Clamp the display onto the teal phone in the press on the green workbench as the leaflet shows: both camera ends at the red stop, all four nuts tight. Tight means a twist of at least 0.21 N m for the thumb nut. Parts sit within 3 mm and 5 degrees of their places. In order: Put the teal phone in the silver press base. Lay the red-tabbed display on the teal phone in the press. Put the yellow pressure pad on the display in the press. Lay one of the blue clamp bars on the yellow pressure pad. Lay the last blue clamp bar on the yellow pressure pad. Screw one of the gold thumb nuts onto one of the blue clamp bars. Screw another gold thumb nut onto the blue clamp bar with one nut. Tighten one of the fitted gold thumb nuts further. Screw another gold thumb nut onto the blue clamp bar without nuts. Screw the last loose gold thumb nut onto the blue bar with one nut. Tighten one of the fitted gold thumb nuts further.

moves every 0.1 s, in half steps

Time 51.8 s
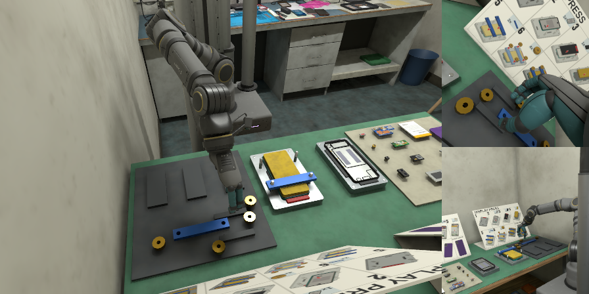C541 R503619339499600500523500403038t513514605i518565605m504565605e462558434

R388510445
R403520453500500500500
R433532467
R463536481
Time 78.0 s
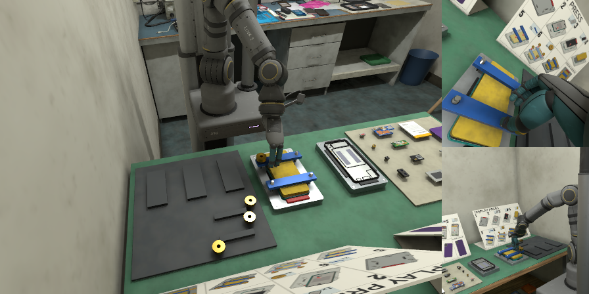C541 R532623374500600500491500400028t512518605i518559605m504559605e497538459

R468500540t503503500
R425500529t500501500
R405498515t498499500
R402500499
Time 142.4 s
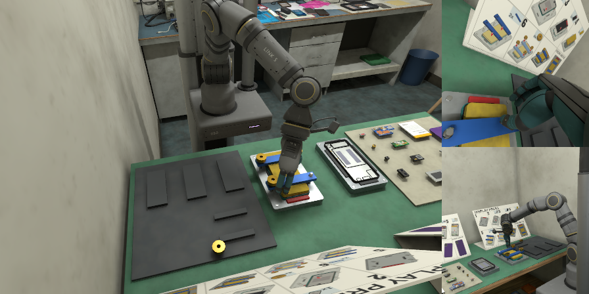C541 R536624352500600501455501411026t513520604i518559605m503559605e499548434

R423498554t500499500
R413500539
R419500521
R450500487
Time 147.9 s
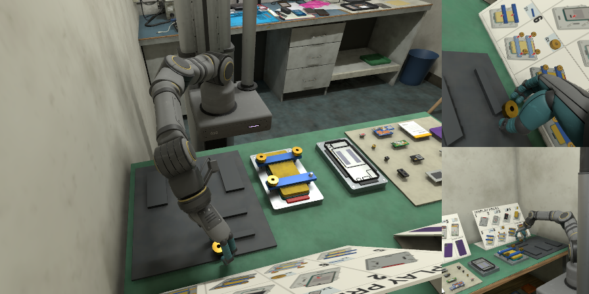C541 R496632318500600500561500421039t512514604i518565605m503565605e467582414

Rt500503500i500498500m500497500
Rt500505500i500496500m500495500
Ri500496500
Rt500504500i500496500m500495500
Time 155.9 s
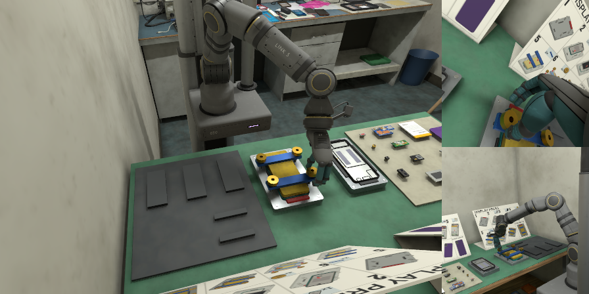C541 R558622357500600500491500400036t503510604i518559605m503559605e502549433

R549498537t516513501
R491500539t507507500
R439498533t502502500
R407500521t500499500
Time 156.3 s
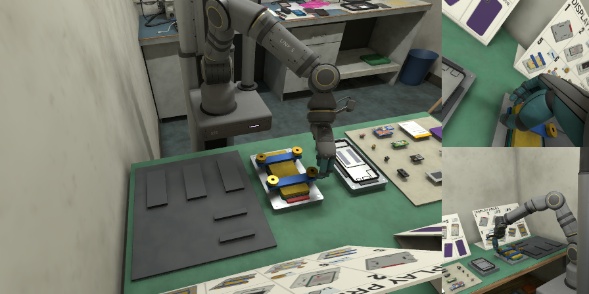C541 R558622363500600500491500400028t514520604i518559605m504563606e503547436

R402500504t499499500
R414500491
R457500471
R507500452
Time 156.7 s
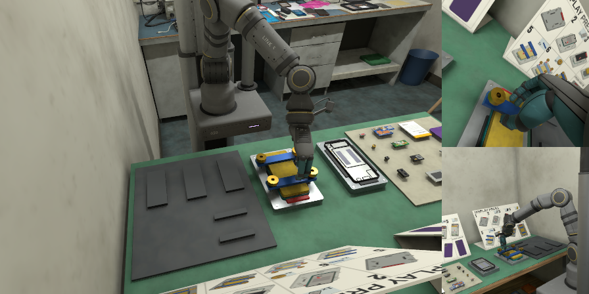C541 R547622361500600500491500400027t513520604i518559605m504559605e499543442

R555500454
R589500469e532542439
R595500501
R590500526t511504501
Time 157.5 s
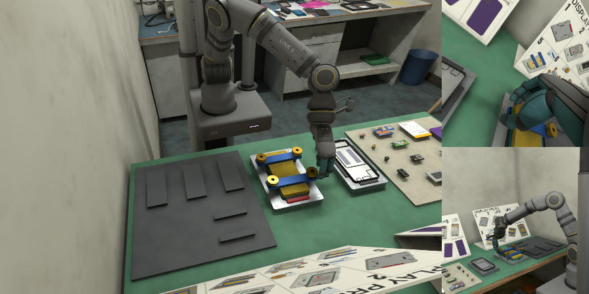C541 R558622363500600500491500400028t514520604i518559605m504563606e503547436

R403500503t499499500
R416500490
R459500470
R507500452
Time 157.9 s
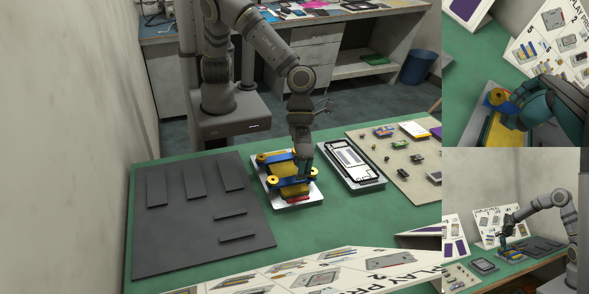C541 R547623362500600500491500400027t513519604i518560605m504559605e499543441

R555500454
R588500471
R595500501
R590500526t511504501
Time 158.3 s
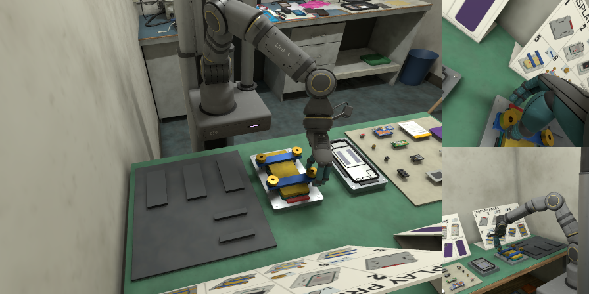C541 R556623357499600501491501400038t498509603i518559605m504559605e503549434

R549500537t516513501e512500505
R492502541t507507500
R439498533t501502500
R409498522
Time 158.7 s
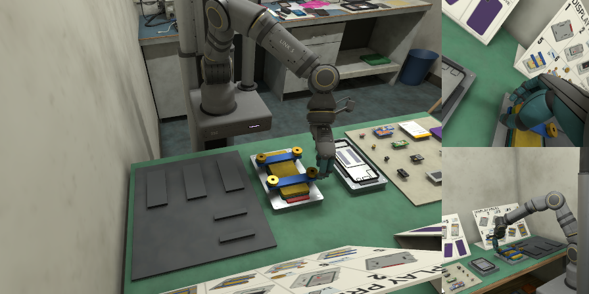C541 R558623363500600500491500400028t514520604i518559605m504563606e503547436

R403500503
R416500490t499499500
R459500470
R507500452
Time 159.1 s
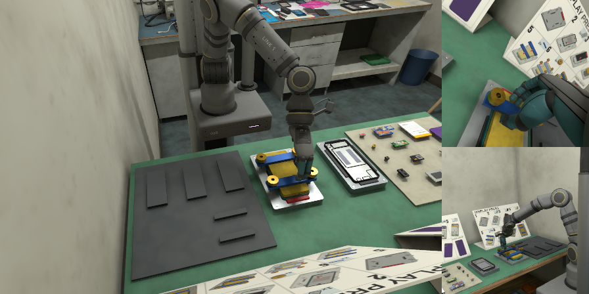C541 R547623361500600500491500400027t513520605i518559605m504559605e498544441

R556500455
R588500471
R595500501
R590500526t511504501
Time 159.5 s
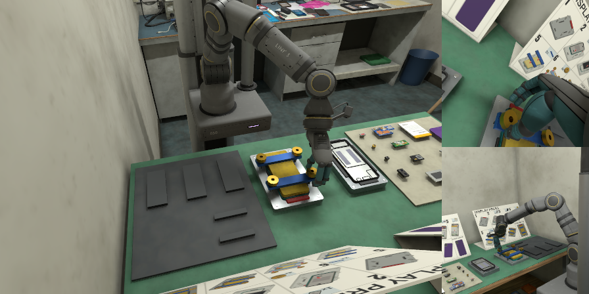C541 R558623357500600501491501400037t504510604i518559605m504559605e503549433

R549498537t516513501
R491500539t507507500
R439498533t501502500
R409498522
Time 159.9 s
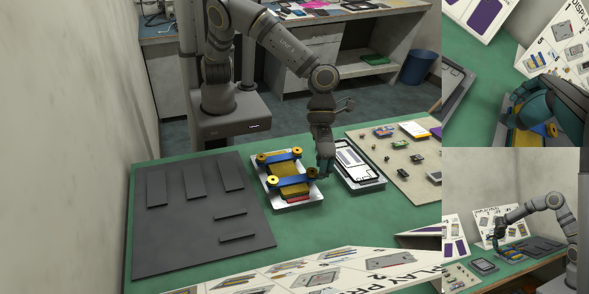C541 R558623363500600500491500400028t514520605i518559605m504563606e504547437

R402500504t498499500
R416502490e467484523
R459500470
R507500452
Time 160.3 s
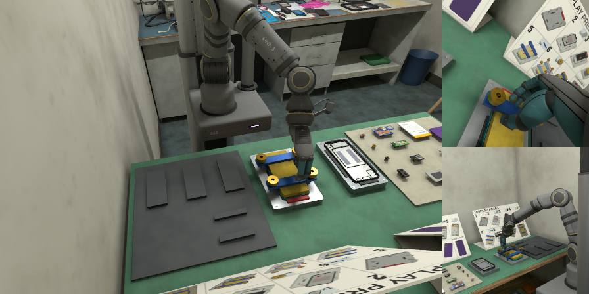C541 R547623362500600500491500400027t513520605i518560605m504559605e499544441

R556500455
R588500471
R595500501
R590500526t511504500
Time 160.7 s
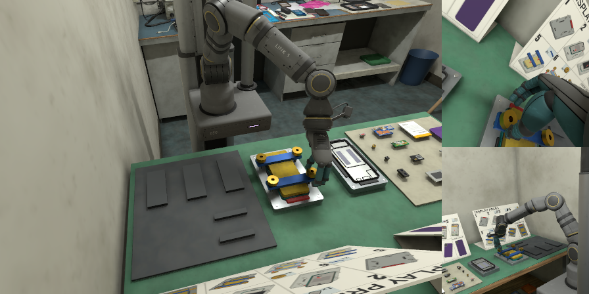C541 R556623357499600501491501400037t498509603i518559605m504559605e502549433

R549498537t516512501
R491502539t508507500
R439498533t501502500
R409498522
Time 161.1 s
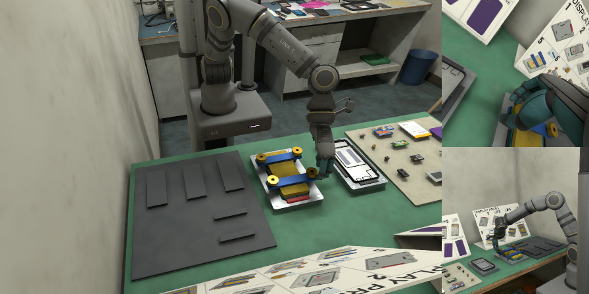C541 R558623363500600500491500400028t514520604i518559605m504563606e504547437

R403500503t499499500
R413500493t499499500
R441500489
hold
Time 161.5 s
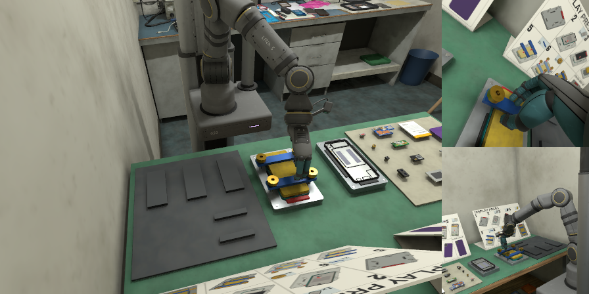C541 R545623362500600500491500400027t513520604i518559605m504559605e499543443

hold
hold
R497500500
hold
R502500496
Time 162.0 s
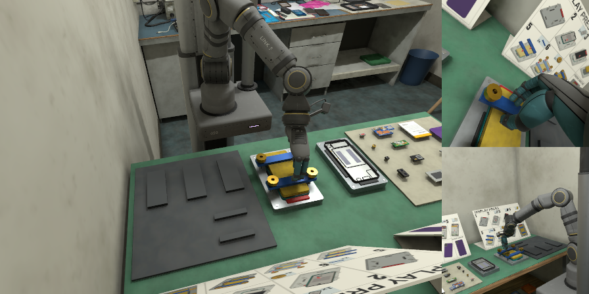C541 R544623362500600500491500400027t513519604i518559605m504559605e498543443

R516500479
R537500461
R567500459e521538438
R592500472
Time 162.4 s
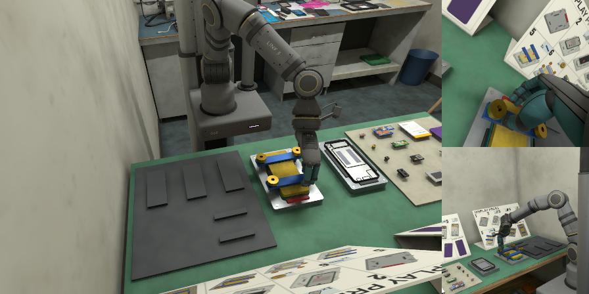C541 R551623357499600501491501400028t508518604i518559605m504559605e500546437

R595500501
R590498526t511503501
R549498537t518512501
R492500541t508508500
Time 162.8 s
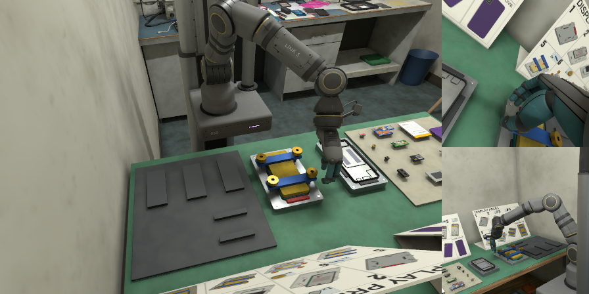C541 R562623360500600500491500400028t513519604i518559605m504559605e505549433

R439498533t501502500
R409498522
R403500503t498499500
R416502490
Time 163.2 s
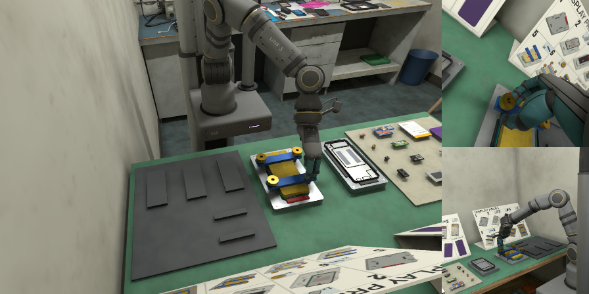C541 R550623363500600500491500400029t513520605i518562606m504560606e501544441

R459500470
R507500452
R556500455
R588500471
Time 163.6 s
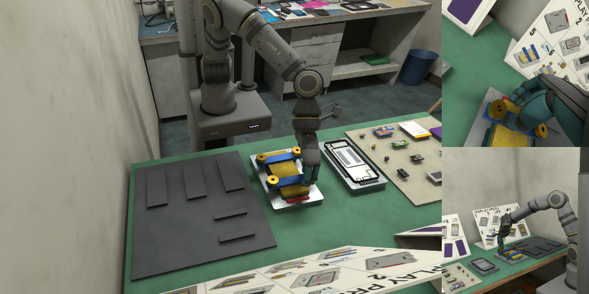C541 R551623357499600501491501400029t508518604i518559605m504559605e500546437

R595500501e536532459
R589500525t511504501
R547498534t516512501
R486500536t508507500
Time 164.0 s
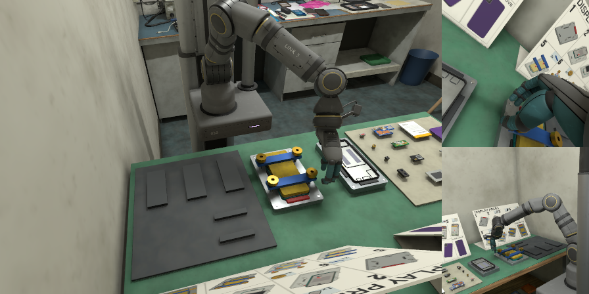C541 R562624360500600500491500400027t513519604i518559605m504559605e505550433

R438498532t501502500
R414500523
R414500507t499499500
R427500491
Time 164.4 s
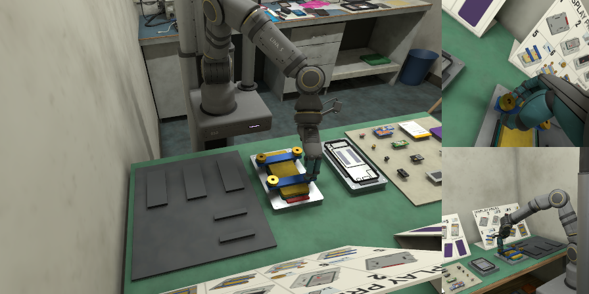C541 R552623363500600500491500400029t513520605i518563606m504561606e500544440

R466500472
R505500456
R545500460
R570500475
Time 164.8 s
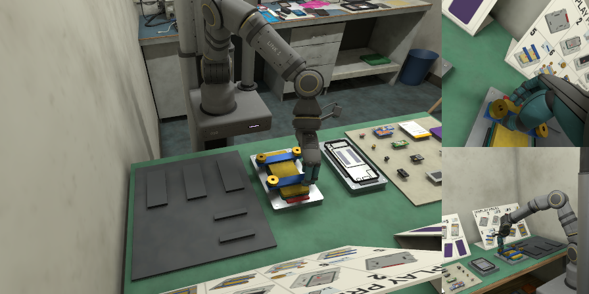C541 R551623357500600501491501400030t508517604i518559605m504559605e500546437

R578500500t501501500
R576500522t509505500
R544500531t514511500
R496500532
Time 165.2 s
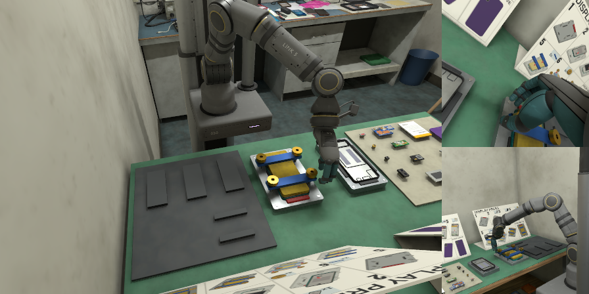C541 R561624360500600500491500400027t513519604i518559605m504559605e505549434

R451498528t501502500
R423498520t499500500
R416500506
R427500491t499499500
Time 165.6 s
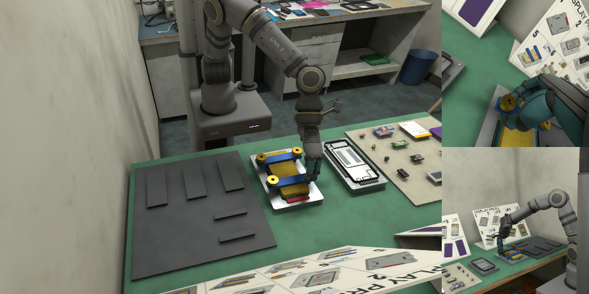C541 R550624363500600500491500400028t513520604i518562605m504560605e501544440

R463500471e483504489
R505500456
R545500460
R570500475
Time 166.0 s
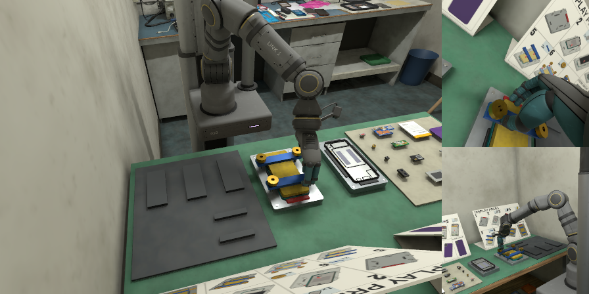C541 R551624357500600501491501400029t509517604i518559605m504559605e500546437

R578498502
R575500523t508501501i500502500m500502500
R532500528t515504502
R478500521t517508501m500502500
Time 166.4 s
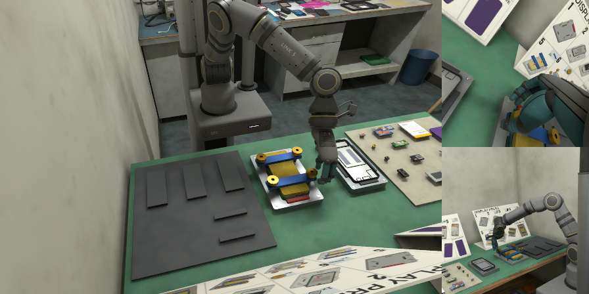C541 R559624360500600500491500400032t511516605i518561605m504561605e504548434

R452500512t506503500
R464500507t501500500
R484500503
hold
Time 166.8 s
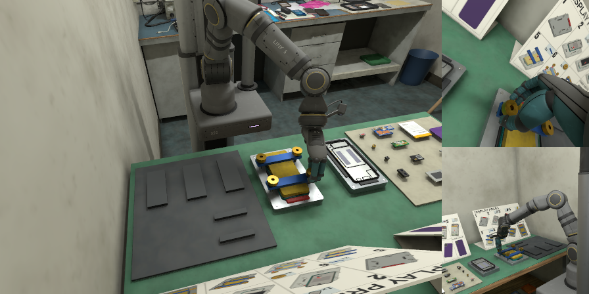C541 R554624361500600500491500400031t513518604i518561605m503561605e502546438

hold
hold
Rt500503500i500498500m500497500
Rt500505500i500496500m500495500
Ri500496500m500495500
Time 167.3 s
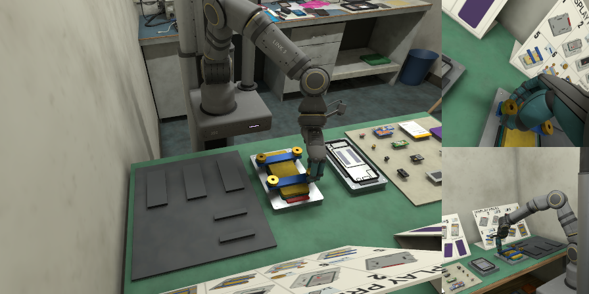C541 R554624361500600500491500400027t513520604i518560605m504559605e502546438

Rt499504500i500496500m500495500
Rt499499500i500496500m500495500
Ri500501500m500495500
Rt500501500i500499500m500499500
R500500500500506500500t501513497i500493498m500497498
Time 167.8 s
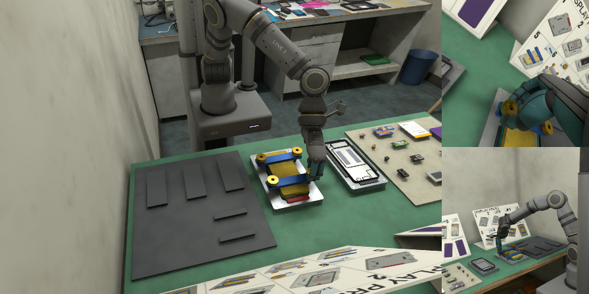C541 R554624361500600500491500400023t513520605i518557605m503554606e502546438

R500500500500512500500t502521494i500487496m500494497
R499498498500518500500t502519494
R499498498500520500500t502520493i499487496m500493497
R499498498500522500500t503520493
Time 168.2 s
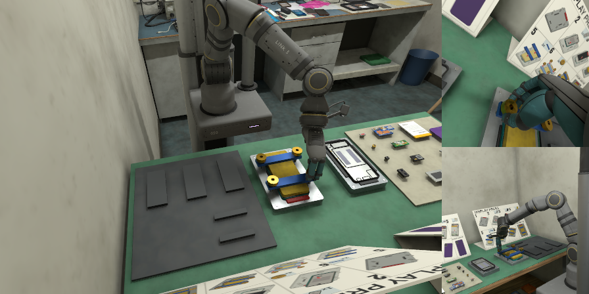C541 R554624361500600500484500401019t512523604i519556605m503553605e503546437

R499498498500522500500t504522492i499486495
R499498498500522500500t505523491i499485495m501492497
R499498498500522500500t506526490i499483494m501491496
R499498498500522500500t507528489i498483494
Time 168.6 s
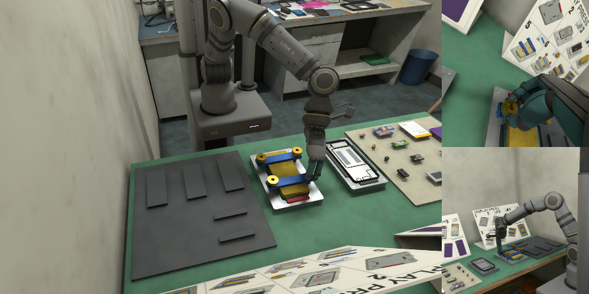C541 R554624361500600500472500404018t510523604i519555605m504553605e505547436

R499498498500522500500
R497498500500518500500
R497498500500514500500t510528488
R497498500500510500500
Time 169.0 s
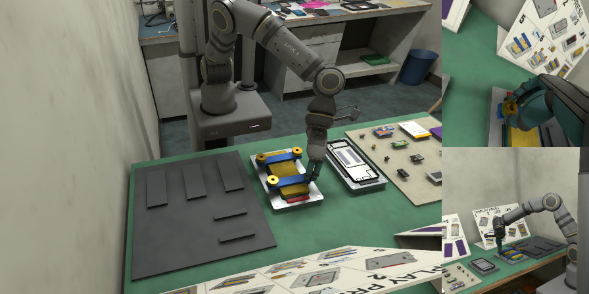C541 R554624361500600500462500407018t508523604i518554605m504553605e506548435

R497498500500510500500
hold
R497498500500508500500
R497498500500508500500t512528488
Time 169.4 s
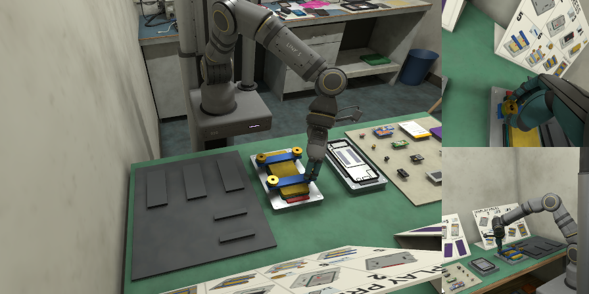C541 R554624361500600500458500409018t508524604i518554605m504553605e507549434

R497498500500510500500
R497498500500510500500
R497498500500510500500
R497498500500508500500
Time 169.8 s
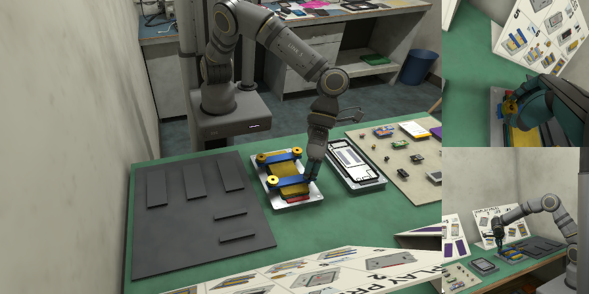C541 R554624361500600500454500411018t509523604i518555605m504553605e508549434

R497498500502508499500t513529488
R497498500502508499500
R499498498500508500500
R499498498500508500500
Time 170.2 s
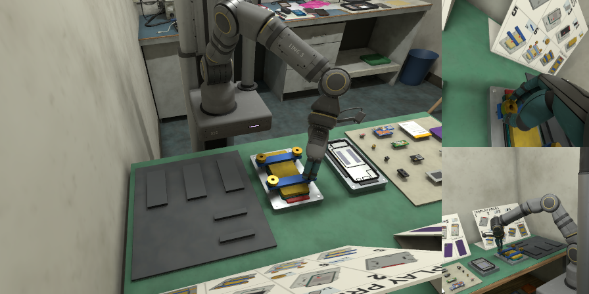C541 R554624361500600501452501413018t510523604i518555605m504553605e508550433

R499498498500510500500
R499498498500510500500
R499498498500510500500
R499498498500508500500t513529487i499483493
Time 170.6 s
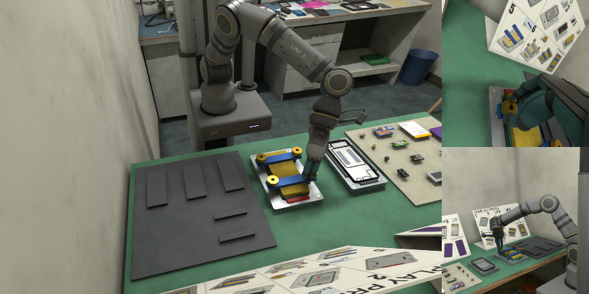C541 R554624361500600500448500415018t510523604i518555605m504553605e509550433

R499500498500498500500
hold
hold
hold
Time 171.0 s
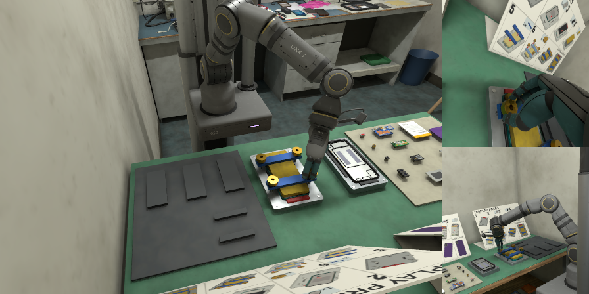C541 R554624361500600500448500414018t510523604i519554605m504553605e509550433

Rt514529487
R499498498t508515495i499491497m500495498
Rt499500500i500499500m500499500
R499496498t500499500i500501500m500501500
Rt500499500i500502500m500502500
R500496500t501499500i500503500m500503500
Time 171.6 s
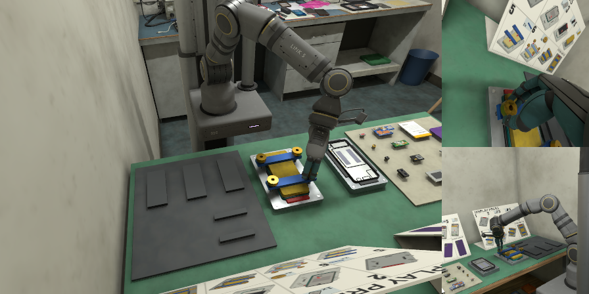C541 R554624361500600500449500414022t509521604i519556605m504554605e509550433

R500496500t501498500i500503500m500503500
Rt502493500i500507500m500507500
Rt503494500i499505500m500507500
Rt502496500
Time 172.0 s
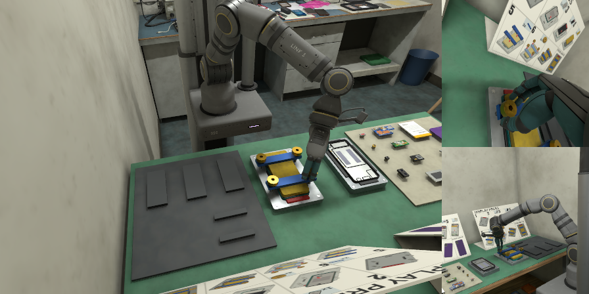C541 R554623361500600500448500414033t511516604i519562605m504561605e509550433

Rt501499500
Rt501501500
R496490498
R489474496500498500500
R477464491500490500500t500503500i500499500m500499500
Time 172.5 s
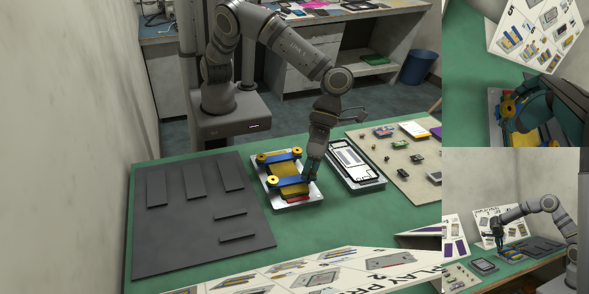C541 R554623361500600500448500414035t513515604i518563605m504563605e509550434

R464468486500476500500t501509499i500495500m500497500
R451478479500464500500t500501500i499500500m500499500
R441488474500456500500t501510498i500494499m500496499
R438496473500456500500t499499500i500499500m500498500
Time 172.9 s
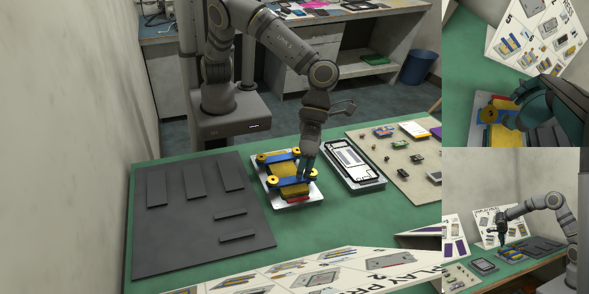C541 R548618358500600500460500408028t513520604i518560605m504561605e503546438

R442506475500456500500t500504500i500497500
R454518479499466498500t500510498i500493499m500496499
R467534486499478498500t500497501i500501501m500500501
R479534491
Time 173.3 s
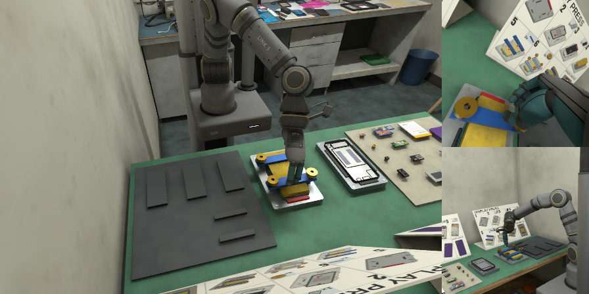C541 R539620354500600500483500402016t513527603i518555604m504558604e498544440

R489526496500496500500i500505501m500502501
Ri500502500
hold
R499500498
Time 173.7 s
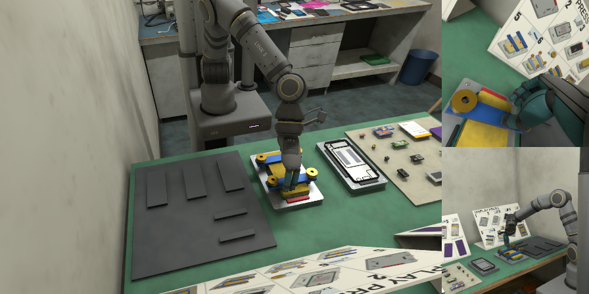C541 R538623354500600500484500401027t513520605i518559605m504559606e498545439

hold
hold
R482500510
R461500519
R435500526
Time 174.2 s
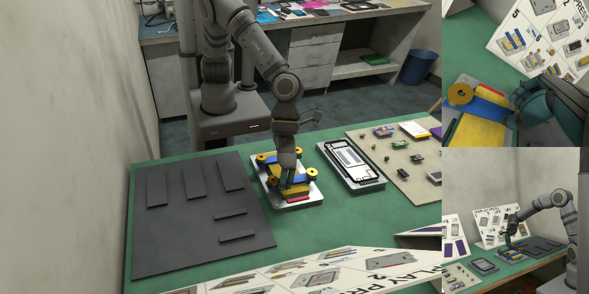C541 R535624356500600500484500401027t513519605i518559605m504560606e497544441

R417500523
R415500511
R426500497m499494499
R461500475i499495499
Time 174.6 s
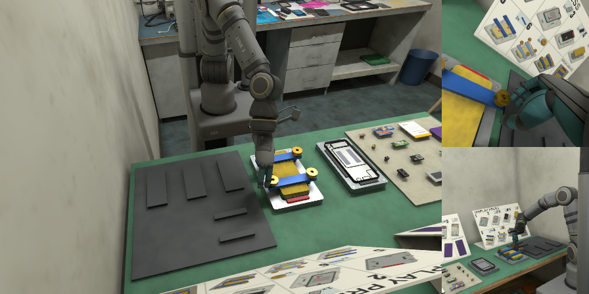C541 R524624357500600500484500401028t513519605i518561606m504560606e495541447

R504500455m500499500
R544500455
R568500469e511524451
R578500497
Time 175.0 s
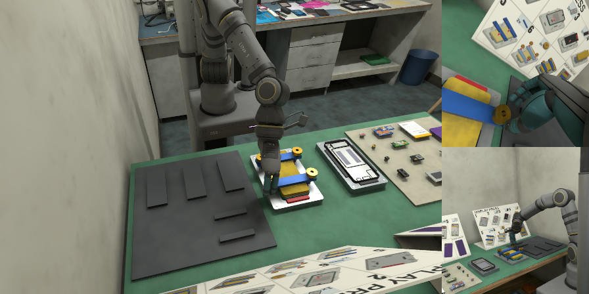C541 R526624351500600501484501401030t505516604i518559605m504559606e495544440

R579498517t509504500
R553498529t515507501
R506498532t516510500
R453500532t504503500
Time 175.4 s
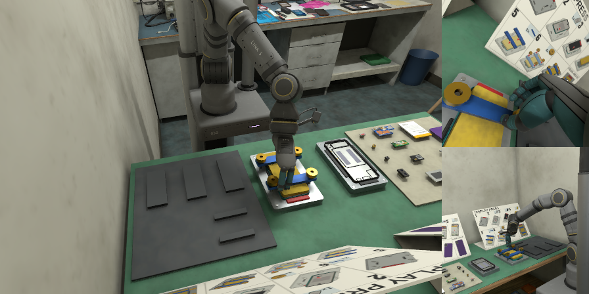C541 R535624355500600500484500401027t513520604i518559605m504559606e497544441

R425498526t500500501
R418500511t498499500
R426500497t498499500m499495498
R461500475
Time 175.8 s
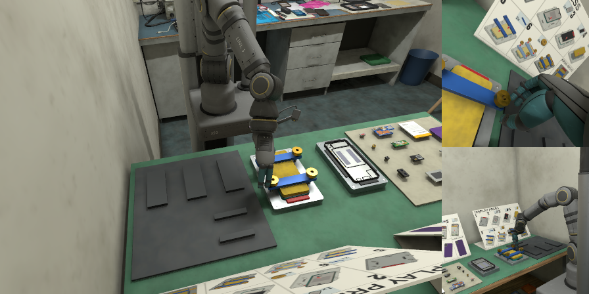C541 R523623357500600500484500401027t513519604i518560605m503559605e495541447

R502500456m500500499
R544500455m500501500
R568500469
R580500495
